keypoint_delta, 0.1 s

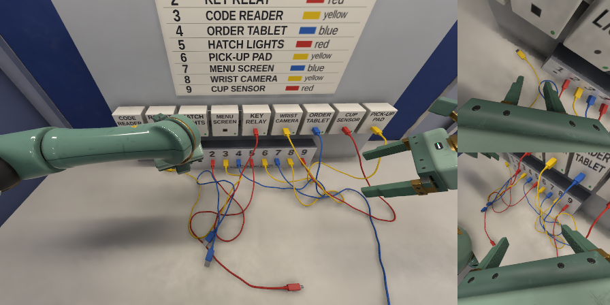R 307 287 237, -55 77 32, 51 0 86, 108. L -141 375 343, -21 84 50, 92 0 38, 41. Base. Head -3 44. Camera 499, 0 70 72, 100 0 0

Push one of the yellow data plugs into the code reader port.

R500500500 L473521513494499503489500491 B500500500
